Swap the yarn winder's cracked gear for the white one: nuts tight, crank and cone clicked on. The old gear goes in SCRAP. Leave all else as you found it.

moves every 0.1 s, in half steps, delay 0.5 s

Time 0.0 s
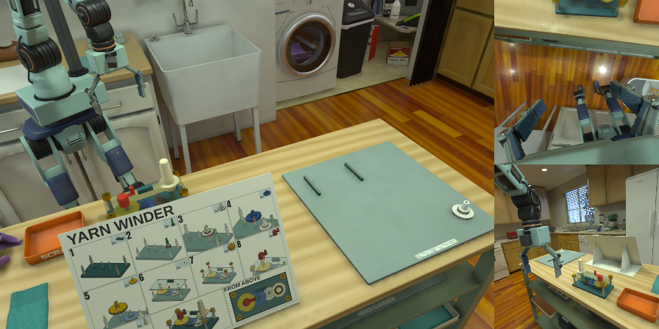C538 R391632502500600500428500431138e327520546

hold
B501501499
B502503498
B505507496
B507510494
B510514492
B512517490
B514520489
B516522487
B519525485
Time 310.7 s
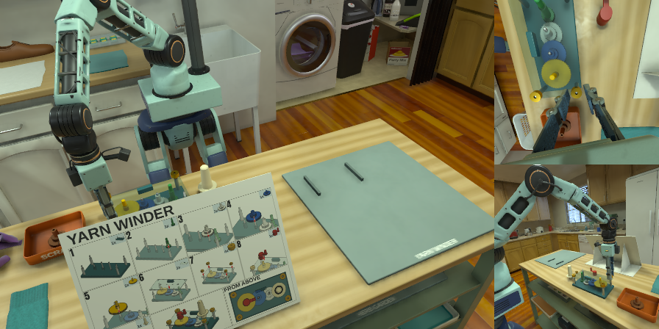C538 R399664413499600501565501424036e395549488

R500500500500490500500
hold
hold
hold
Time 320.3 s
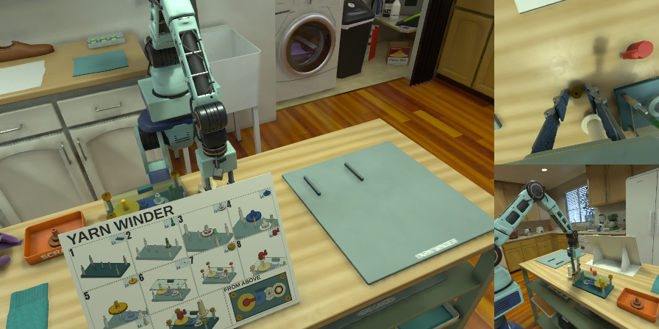C538 R470680438500600500408500461042e446545492

R500496500
R500484500500500500490
R500472500
R499470502
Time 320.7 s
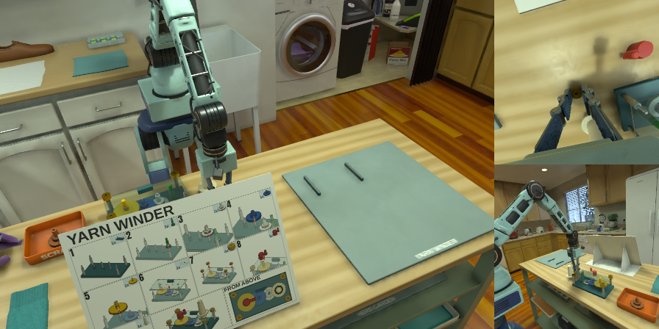C538 R470680438500600501408500461024e446545491

R500474500
R500486500
hold
hold
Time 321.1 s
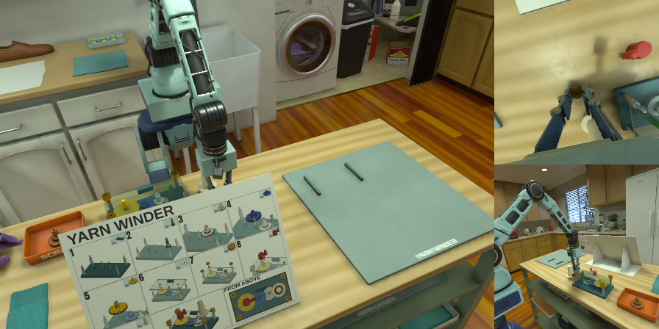C538 R470679438500600500408500461023e446544492

R490492499500462500500
R479484500498424499500
R473480498501408498500
R474480496501404498500
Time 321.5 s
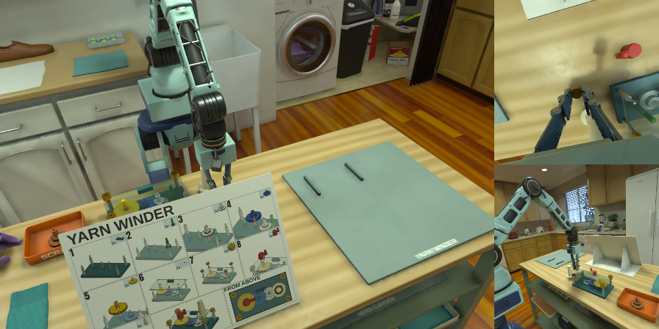C538 R470674438500600501408500461023e445542495

R473480494500402500500
R470478497500400500500
R471478498500402500500
R473480498500402500500
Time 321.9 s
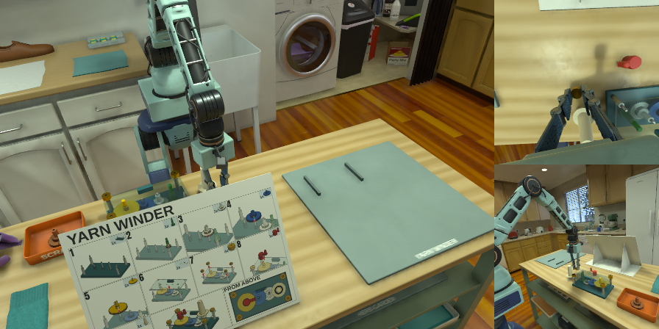C538 R468672438500600500422500437023e441540495

R475480499500402500500
R476478497500400500500
R473478498500400500500
R471478498500402500500
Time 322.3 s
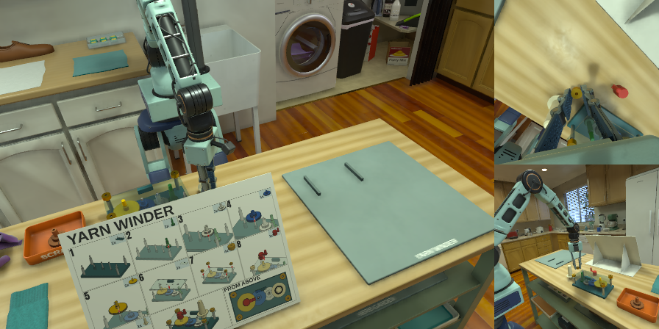C538 R462668437500600500485500401023e430538494

R470478497500402500500
R472480496500402500500
R470482497500402500500
R470486497500404500500
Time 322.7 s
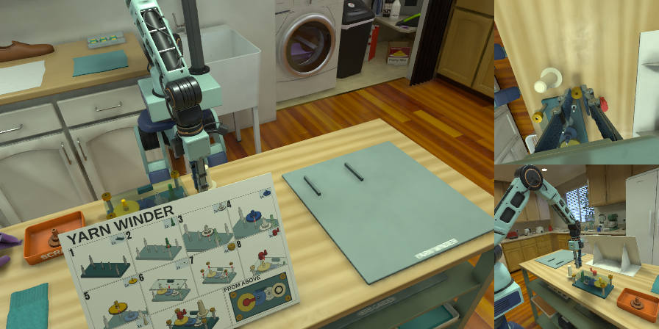C538 R456663437500600500557500418023e421537495

R477500499502422501500
R488514498500446500500
R494516498500472500500
R498510501500490500500
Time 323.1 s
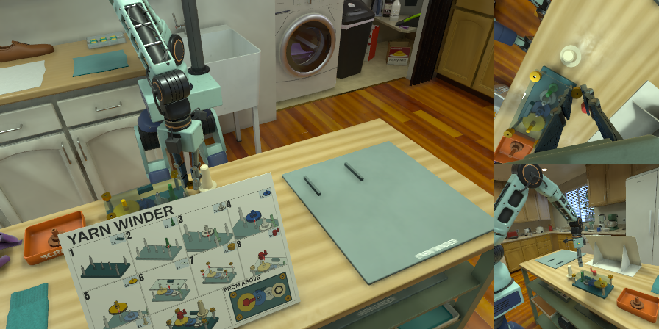C538 R450658436500600500598500478023e411537496

hold
R500502500
hold
hold
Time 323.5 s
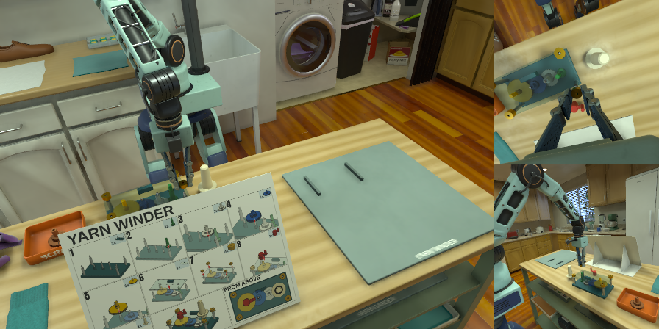C538 R445658435500600500594500535023e404539496

R501504498
R501510498
R500514500
R500516500
R500510500
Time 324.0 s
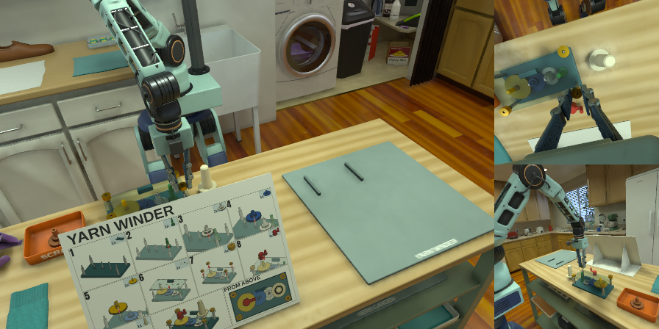C538 R444659436500600500592500539023e403540495

hold
R499500502
hold
hold
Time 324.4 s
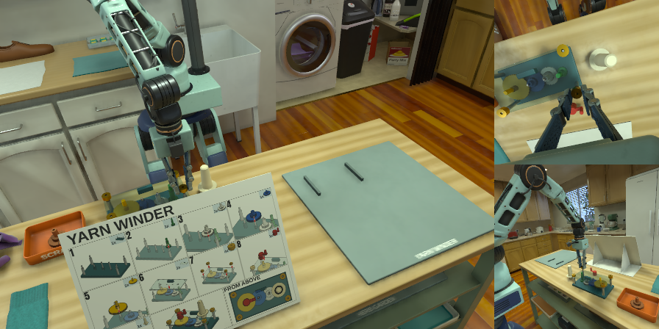C538 R444661435500600500592500539023e403541494

R500508500
R502514501500508500500
R502510501500546500500
R500506500500588500500
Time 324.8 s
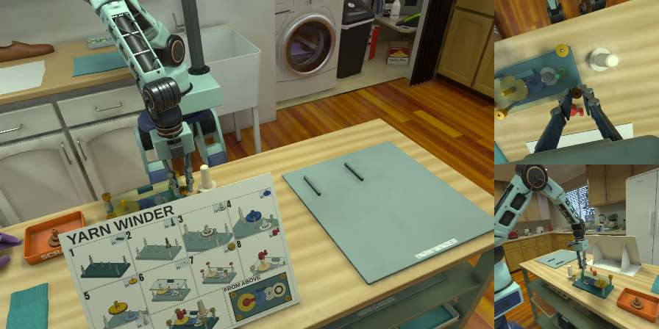C538 R444663435500600500592500539023e403541493

R500506500500608500500
R500506500500610500500
R500506500500612500500
R500506500500614500500
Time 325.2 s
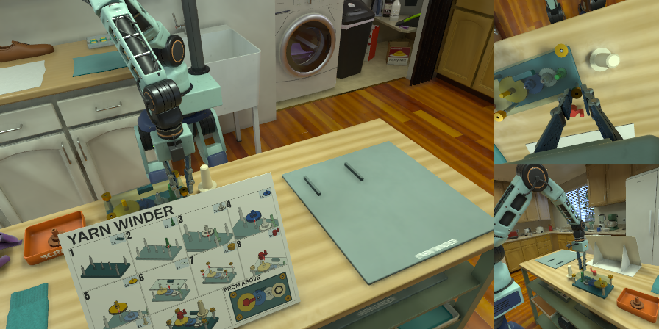C538 R444664435500600500593500537023e404541493

R500506500500612500500
R500504500500614500500
R500506500502614501500
R499506502502610501500
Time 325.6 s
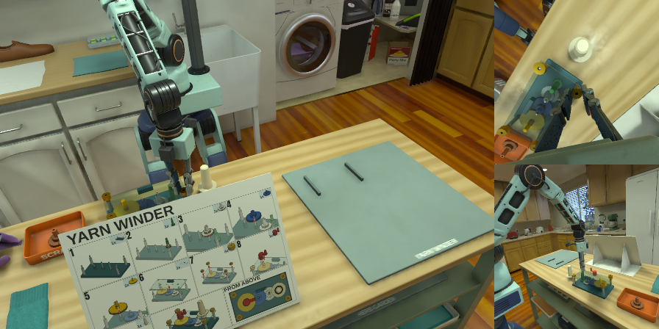C538 R444664435500600500594500467023e410539494

R499506502500612500500
R499506502500612500500
R499504502502612501500
R499504502502610501500
